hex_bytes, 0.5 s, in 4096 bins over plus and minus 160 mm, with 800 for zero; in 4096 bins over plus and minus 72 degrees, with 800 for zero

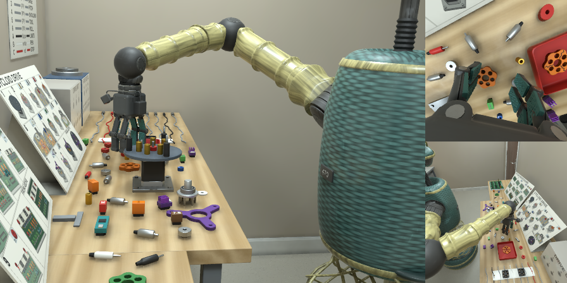R -224 312 1221, -1 100 1, 51 0 86, 69. Camera 375, 1 23 97, 100 -5 0

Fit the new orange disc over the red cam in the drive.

78F7019578037FF73F62F
